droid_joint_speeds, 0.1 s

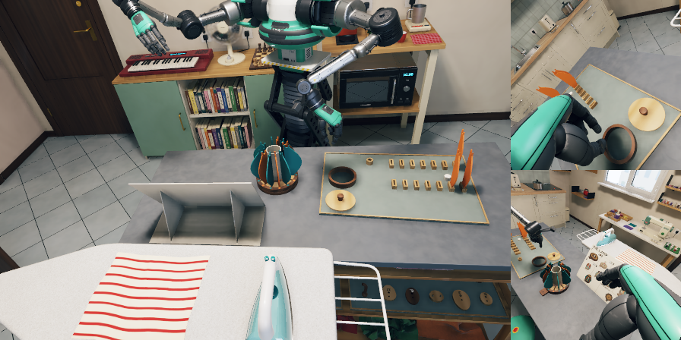R joints 82 27 -22 54 83 -113 -18, 533 -213 1338, -34 26 -90, 59 81 1, 96, tips 15 -12 123, 21 106 124, 4 106 125, -13 107 122, -28 104 102. L joints 99 68 -123 111 61 -95 145, 387 405 999, 1 0 -100, 13 -99 0, 2, tips 15 -35 124, 16 -60 126, 7 -43 74, -10 -40 66, -21 -39 60. Torso joints 404. Base. Camera 1333 901 1764, -56 -53 -63, -60 79 -13

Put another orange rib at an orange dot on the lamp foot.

[0.01, -0.01, -0.01, -0.03, -0.01, 0.00, -0.02, 0.00, 0.000, 0.000, 0.000, 0.000, 0.000, 0.000, 0.000, 0.000, 0.000, 0.000, 0.000, 0.000, 0.000, 0.000, 0.000, 0.07, 0.62, -0.06, -0.02, -0.22, 0.09, -0.32, 0.95, 0.000, 0.000, 0.000, 0.000, 0.000, 0.000, 0.000, 0.000, 0.000, 0.000, 0.000, 0.000, 0.000, 0.000, 0.000, -0.001, 0.000, 0.000, 0.00]
